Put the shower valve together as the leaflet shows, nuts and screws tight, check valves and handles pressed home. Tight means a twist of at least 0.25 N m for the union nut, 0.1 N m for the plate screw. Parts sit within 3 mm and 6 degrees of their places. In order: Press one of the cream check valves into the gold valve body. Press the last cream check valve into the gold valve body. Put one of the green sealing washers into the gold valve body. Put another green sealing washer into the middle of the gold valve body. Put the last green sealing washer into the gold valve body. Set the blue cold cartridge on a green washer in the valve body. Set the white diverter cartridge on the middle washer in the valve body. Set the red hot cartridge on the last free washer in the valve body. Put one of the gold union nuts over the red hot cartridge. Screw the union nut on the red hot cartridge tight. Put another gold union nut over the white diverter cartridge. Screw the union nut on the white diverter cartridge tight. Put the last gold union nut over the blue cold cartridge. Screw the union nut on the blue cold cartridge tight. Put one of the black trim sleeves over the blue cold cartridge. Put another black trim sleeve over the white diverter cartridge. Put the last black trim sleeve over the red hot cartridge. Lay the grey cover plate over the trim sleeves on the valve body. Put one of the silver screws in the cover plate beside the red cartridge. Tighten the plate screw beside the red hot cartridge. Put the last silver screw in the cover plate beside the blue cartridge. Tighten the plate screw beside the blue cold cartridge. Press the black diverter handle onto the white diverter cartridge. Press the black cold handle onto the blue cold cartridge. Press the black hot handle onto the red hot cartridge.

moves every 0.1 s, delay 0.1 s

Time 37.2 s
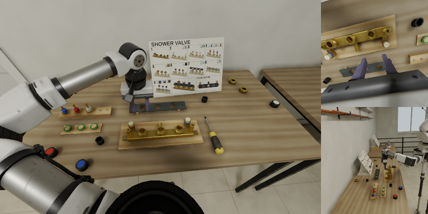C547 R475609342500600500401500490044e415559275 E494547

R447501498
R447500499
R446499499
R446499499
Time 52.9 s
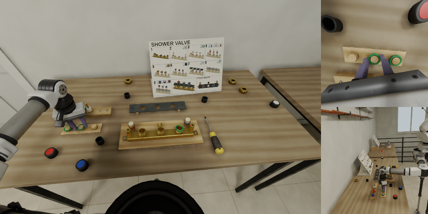C547 R405637340499600501408500461034e407578249 E494547

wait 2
R500491499
R500480500
R500466500
R501458500
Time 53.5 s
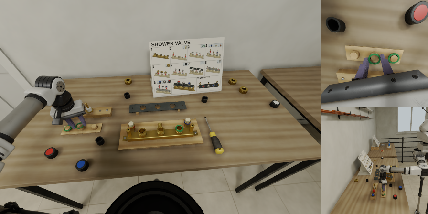C547 R405632339499600501408500461033e407576249 E494547

R507454500
R516456499
R532469497
R545484495
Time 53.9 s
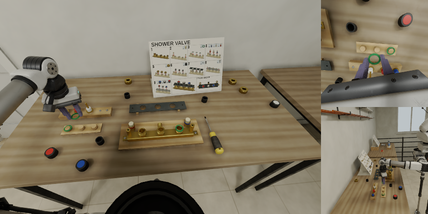C547 R409615339499600501408499460033e408567249 E494547

R552495494499501499500
R553499494
R553501494
R553501494
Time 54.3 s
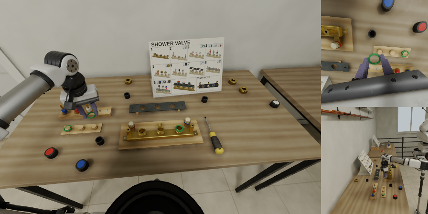C547 R430612337499600500408499461033e408564249 E494547

R553500494
R553501494
R553501494
R553501494
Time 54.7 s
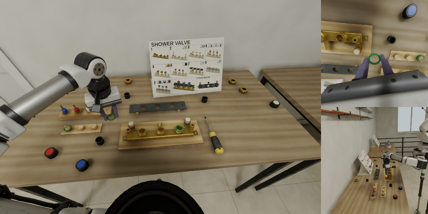C547 R451613334499600500408500461033e409562254 E494547

R553500494
R553499494
R553499494
R553499494
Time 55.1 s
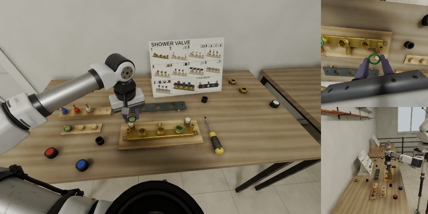C547 R470613332499600500408500461033e411559264 E494547

R553500494
R551502494499500499500
R541511495
R529520497
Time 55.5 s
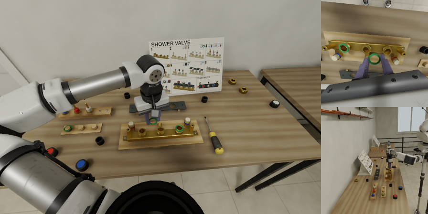C547 R493613329500600499408499461033e417555278 E494547

R516525498
R506523498
R500516499
R499508500
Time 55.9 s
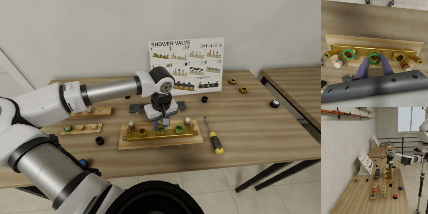C547 R499622329500600499408500461033e420558285 E494547

R500503500
hold
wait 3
R500502501
R500503501
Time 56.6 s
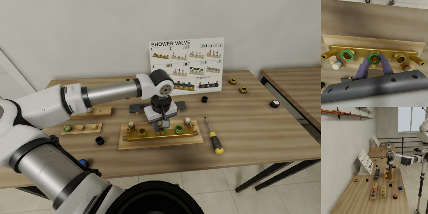C547 R499624329500600499408500461033e420559286 E494547

R500503501
R499503501
R500503500
R500503500
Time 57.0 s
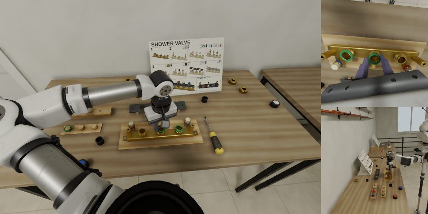C547 R499625329500600499408500461033e420559286 E494547

R500503500
R500503500
R500503500
R500503500
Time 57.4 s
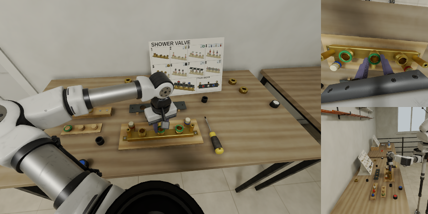C547 R499626329500600499408500461033e420560286 E494547

hold
R500500500
hold
hold
hold
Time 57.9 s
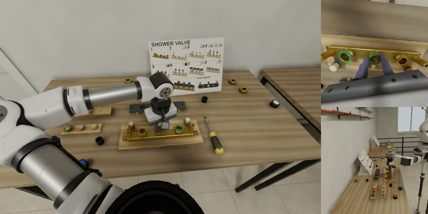C547 R499626329500600499408500461033e420560286 E494547

hold
hold
R500500500500500500514
R500500500500500500513
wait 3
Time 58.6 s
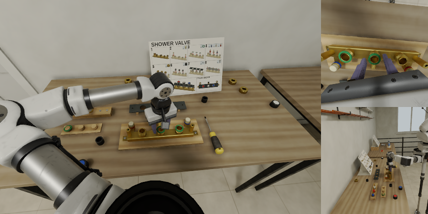C547 R499626329500600499408500461046e420560286 E494547

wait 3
R500491500
R498480500
R493469500
R485466501
R470475503
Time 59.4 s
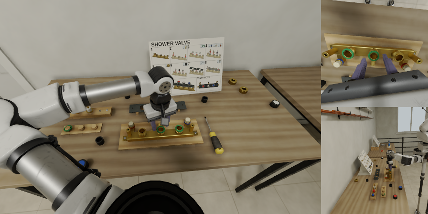C547 R498619329500600499408500461046e419557284 E494547

R456488504
R448498504
R446500504
R447501504
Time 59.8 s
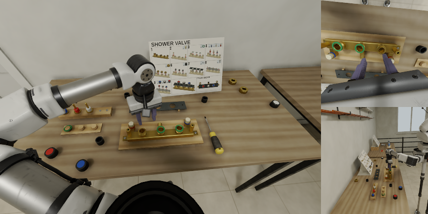C547 R483613330500600499408500461046e414557272 E494547

R447500505
R447500505
R447500505
R447500504
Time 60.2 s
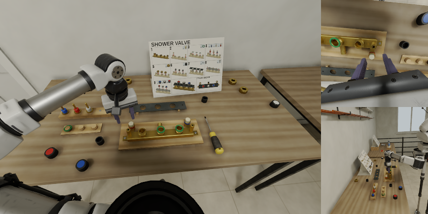C547 R461613332501600499408500461046e410562258 E494547

R446500504
R447501504
R447501505
R447501505501499501500
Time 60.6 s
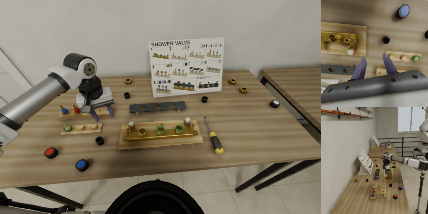C547 R440613334501600499408500461046e408564250 E494547

R447500505501499501504
R446499504
R447499505
R447500505
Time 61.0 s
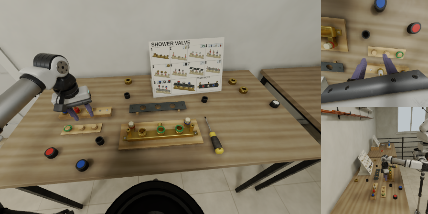C547 R418613336500600500408500461046e408566247 E494547

R448502505
R451510504
R458521504
R474533502
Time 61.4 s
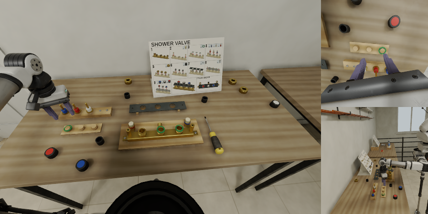C547 R399613337500600500408500461050e407567249 E494547

R489538501500500500503
R498535501
R500528501
R501518501
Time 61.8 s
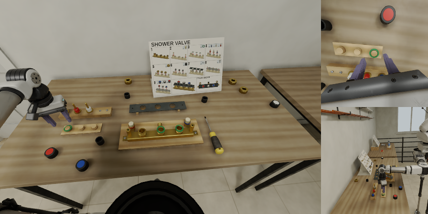C547 R390628338501600500408501461050e407574250 E494547

R501509500501500501503
R500503500500500501494
R500501500500500500500
hold
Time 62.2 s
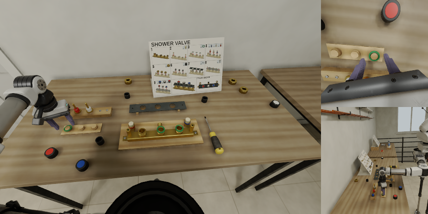C547 R390633338500600500408500461051e407576249 E494547

hold
hold
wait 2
R500503500500500500503
R501507500500500500497
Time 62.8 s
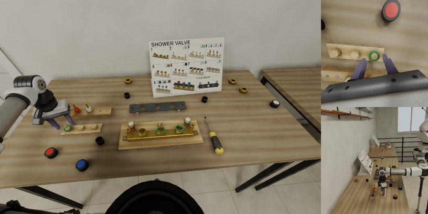C547 R390633338500600500408500461047e407577249 E494547

R501510499
R501510499
R501508500
R501505500
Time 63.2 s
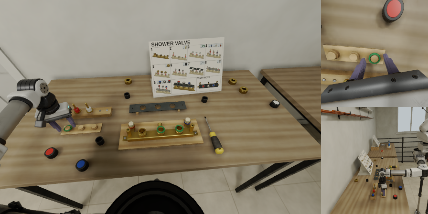C547 R391636338500600500408500461050e407578249 E494547

R500503500500500500504
hold
hold
R500500500500500500485
hold
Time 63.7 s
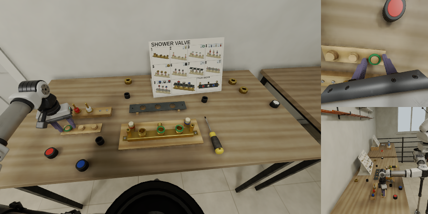C547 R391637338500600500408500461044e407579249 E494547

hold
hold
hold
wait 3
R500490500
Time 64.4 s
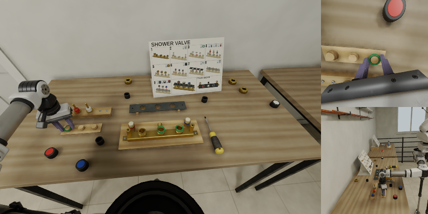C547 R391637338500600500408500461033e407579249 E494547

R500479500
R500464501
R501456500
R509452499
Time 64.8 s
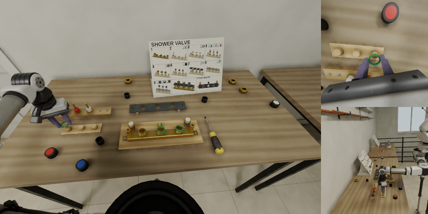C547 R391628338500600500408500461033e407575249 E494547

R520456497
R535471496
R547487494
R554498493
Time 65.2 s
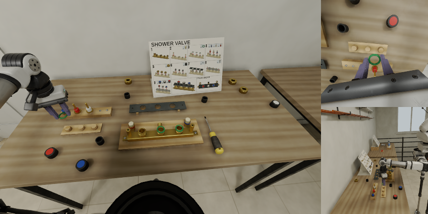C547 R400613337500600500408500461033e408566248 E494547

R556500493
R556500493
R556501493
R556501494
